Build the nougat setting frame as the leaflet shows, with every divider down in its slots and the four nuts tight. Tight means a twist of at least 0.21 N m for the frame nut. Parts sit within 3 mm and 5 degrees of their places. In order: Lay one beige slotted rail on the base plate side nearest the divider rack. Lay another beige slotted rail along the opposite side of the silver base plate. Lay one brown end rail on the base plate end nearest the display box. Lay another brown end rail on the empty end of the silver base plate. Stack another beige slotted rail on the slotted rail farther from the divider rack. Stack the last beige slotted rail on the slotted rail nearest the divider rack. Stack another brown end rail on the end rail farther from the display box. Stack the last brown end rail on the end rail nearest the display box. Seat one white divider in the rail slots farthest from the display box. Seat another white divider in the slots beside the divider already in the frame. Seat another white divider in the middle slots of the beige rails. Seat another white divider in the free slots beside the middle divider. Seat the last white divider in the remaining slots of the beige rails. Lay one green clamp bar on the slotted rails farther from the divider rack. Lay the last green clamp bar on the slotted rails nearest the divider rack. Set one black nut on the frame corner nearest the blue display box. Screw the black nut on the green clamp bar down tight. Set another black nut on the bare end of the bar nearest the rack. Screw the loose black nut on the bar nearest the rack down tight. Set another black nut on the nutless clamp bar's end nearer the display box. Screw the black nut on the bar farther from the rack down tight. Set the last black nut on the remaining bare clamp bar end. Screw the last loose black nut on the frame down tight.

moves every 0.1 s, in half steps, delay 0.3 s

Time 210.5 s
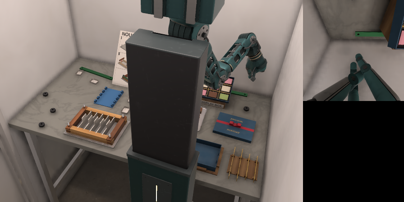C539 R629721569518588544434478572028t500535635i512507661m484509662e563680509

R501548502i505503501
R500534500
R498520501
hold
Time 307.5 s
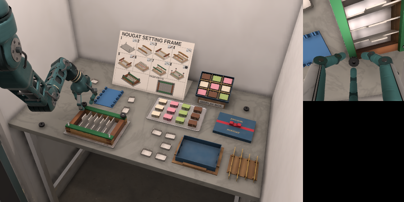C539 R417738535499600501408500461050t500467653i529517653m471517652e401672462

R537500521
R510498530
R464498531
R438498505
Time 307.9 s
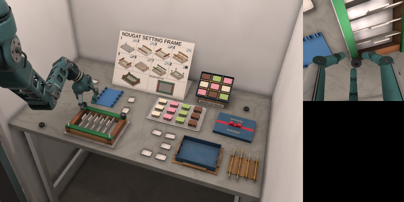C539 R421738537500600500408500462050t500467653i529517653m471517652e403670465

R435498474i494497499
R470498447i494496499
R512498437i498499500
R550502452
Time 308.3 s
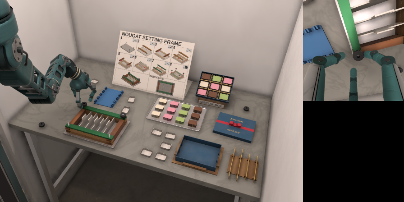C539 R412737538500600500408500461051t500467653i531518653m471517652e399670465

R564502481t500508498
R553498526t500503499
R529500558t500501500
R492502562t500499500
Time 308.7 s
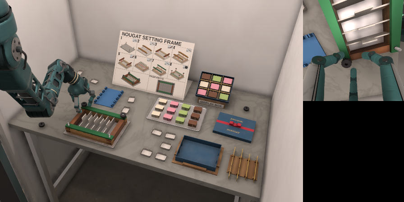C539 R419737529499600500408499461051t500466653i529517653m470517653e402675457

R455504545
R440502505
R439498474
R470498445i494496498
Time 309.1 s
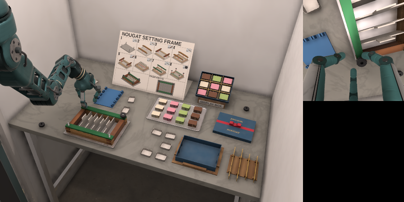C539 R419738540500600498408499461055t500467652i535520654m471517652e401668468

R508500436i498499499
R545504453
R563502483t500508499
R554498528i501500500
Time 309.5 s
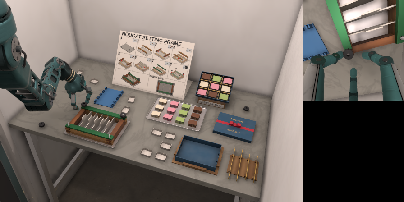C539 R412737532500600501408500461055t500459653i529516652m471517652e399674459

R531502557t500501500
R494502563
R457502548t500499500
R442500506
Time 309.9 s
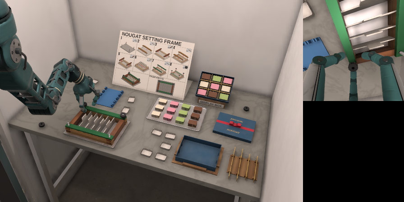C539 R422738535499600500408499461052t500467652i529517652m469518653e403671463

R437498473i494496499
R468498445i493496499
R510500436i498499500
R550504452
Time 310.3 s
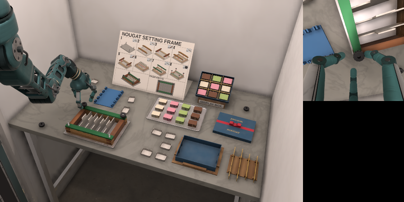C539 R412738538500600500408500461052t500466652i531518653m471517652e399670466

R565504484t500508498
R554500528t500503499
R529500558t500501500m502499500
R491502564t500499501m507496499
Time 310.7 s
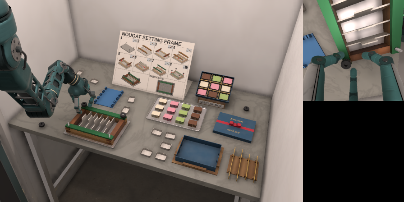C539 R419738529499600500408499461052t500466652i529517652m469518653e402675457

R457502548
R439498507
R436492475
R470496445i493496499
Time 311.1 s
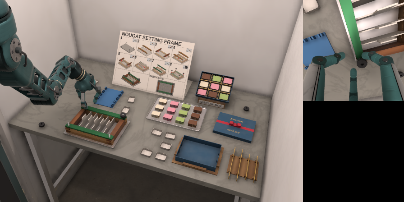C539 R419739540500600498408499461055t500466653i535520654m471517653e402668469

R508502436i498499500
R548506451t500503499
R564506481t500508498
R555500527t500503499
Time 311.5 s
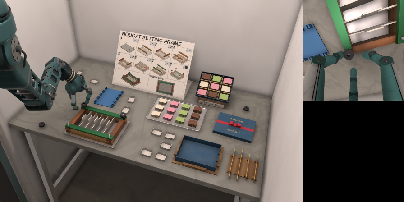C539 R413738532500600501408501461054t500460654i529517653m471517653e399674459

R529500557m501499500
R494502563t500499500m507496498
R456500550m504498499
R439498509m501499500
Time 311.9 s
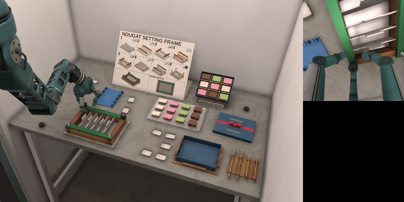C539 R422738535499600500408499461052t500467652i529517653m468518653e403671463

R437494473i494496498
R468498445i493496498m499500500
R508502436i498499499
R546506451
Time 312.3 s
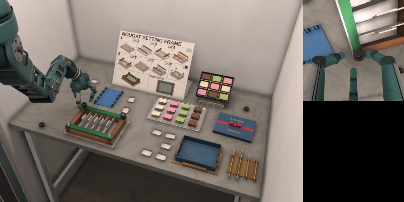C539 R412738538500600500408500461052t500466652i531518653m471517653e399670466

R562504481t500508499
R554498528
R530500561t500501500
R495502567m506496499
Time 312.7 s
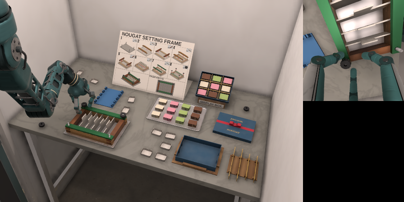C539 R419739529499600500408499461051t500466652i529517652m470517652e402675457

R458502550t500499500
R442500506m501499500
R438496471
R469496443i492495499
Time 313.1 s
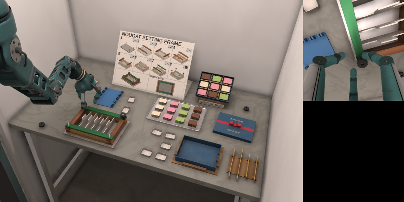C539 R419739540500600498408499461055t500467652i535520653m471517652e402667469

R507500435i498499500
R545504453
R561502483t500508498
R553498526t500503499
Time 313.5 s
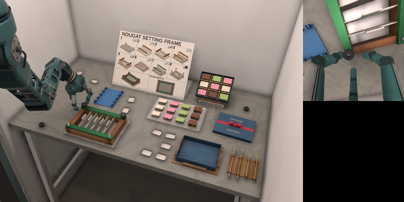C539 R413738532500600501408500461054t500460654i528516652m471517652e399674459

R529500557t500501500
R494502563
R456500550
R441498508
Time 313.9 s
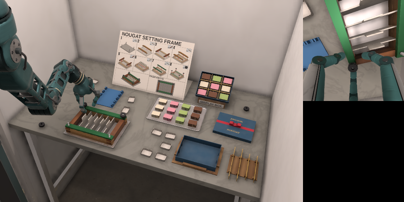C539 R422738535499600500408499461052t500467652i529517652m468518653e403671463

R440496472
R471498442t500499500i493496499
R507500433i498499500
R546504451t500504499
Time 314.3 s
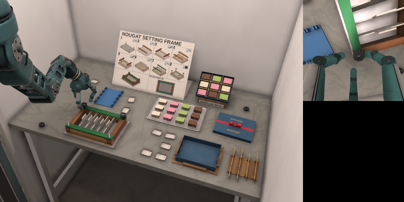C539 R412739538500600500408500461052t500467652i531518653m471517653e399670466

R563504485t500508499
R554498528
R531498559t500501500
R495500565t500499500
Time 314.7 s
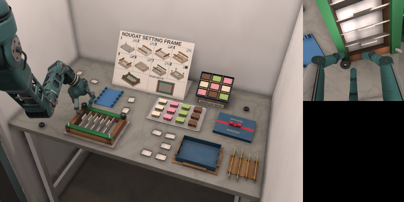C539 R419739529499600500408499461051t500466652i529517653m470517653e402675456

R458500550m504498499
R439500507m501499500
R438496476
R481498465i492496498
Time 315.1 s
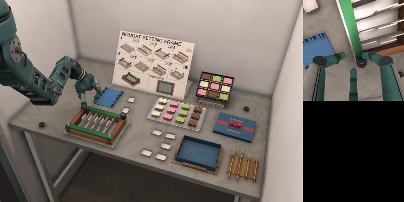C539 R419739540500600498408499461055t500466653i535520654m471517653e402668469

R528502475i498499499
R536504490
hold
R504500501
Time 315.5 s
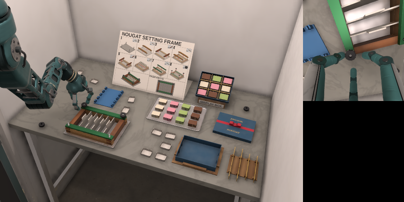C539 R414738535500600500408500461050t500466653i528516652m471517653e400672463

hold
hold
hold
R526498510
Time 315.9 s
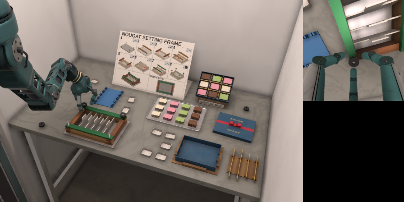C539 R417739535499600500408499461050t500466653i529517652m471517653e401672462

R544496521
R510498530500500500500
R460500530
R437500500
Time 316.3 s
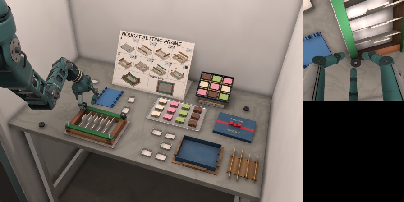C539 R421738537499600500408499461050t500466653i529517652m471517653e403670465

R438496471
R475498445
R514498437
R550504450t500505499
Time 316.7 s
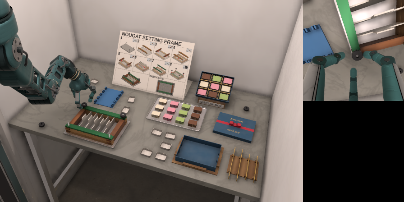C539 R412738537500600500408500461051t500466653i530517652m471517653e399670465

R564502481t500509498
R552498528t500503499
R526500562
R493502567t500499500m507496498
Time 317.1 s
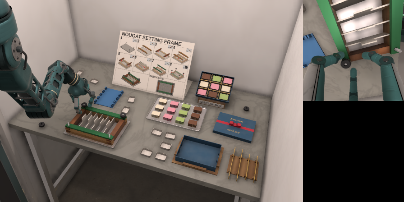C539 R419738529499600500408499461052t500466652i529517652m470517653e402675456

R457504548
R441500503
R440496470
R473498444i495497499
